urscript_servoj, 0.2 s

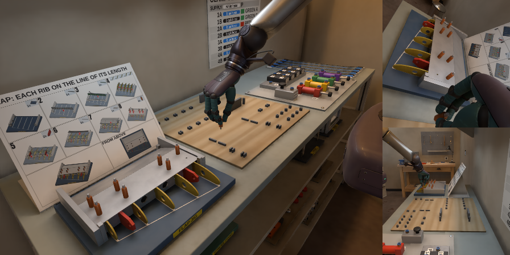R joints 44 42 49 111 12 29 -86, 476 74 134, -1 1 -100, 34 94 0, 3, tips 15 36 124, 24 55 125, 6 54 125, -10 42 58, -22 41 53. Torso joints 765. Base. Camera 76 590 444, 63 -62 -46, -72 -69 -7
servoj([0.7750, 0.7378, 0.8574, 1.9459, 0.2029, 0.5053, -1.5053])
rq_move(247)
set_thumb([0.015, 0.036, 0.124])
set_index([0.024, 0.055, 0.125])
set_middle([0.006, 0.054, 0.125])
set_ring([-0.010, 0.042, 0.058])
set_little([-0.022, 0.041, 0.053])
set_torso([0.765])
set_base([0.000, 0.000, 0.0000])

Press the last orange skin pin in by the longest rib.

servoj([0.6392, 0.7900, 0.8598, 1.8556, 0.1417, 0.5885, -1.5188])
rq_move(255)
set_thumb([0.015, 0.042, 0.122])
set_index([0.023, 0.053, 0.124])
set_middle([0.006, 0.051, 0.124])
set_ring([-0.010, 0.042, 0.059])
set_base([0.000, 0.000, 0.0004])
